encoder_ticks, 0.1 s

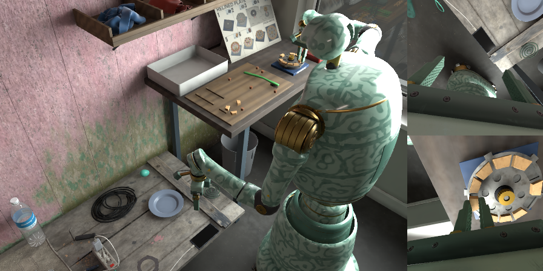R joints 48 88 -36 92 124 -110 -43, 422 -568 888, -1 1 -100, 99 -15 -1, 15. L joints 14 6 4 102 54 -131 73, 422 292 630, 0 0 -100, 47 -88 0, 110. Torso joints 229. Base. Camera -139 991 1746, 46 -60 -66, -80 -61 0
2597,3053,1641,3092,3462,802,1553,15,2209,2116,2092,3213,2660,557,2880,110,229,0,0,2048

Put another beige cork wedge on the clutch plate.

2591,3055,1638,3092,3455,816,1546,9,2209,2116,2092,3213,2660,557,2881,110,229,0,0,2048
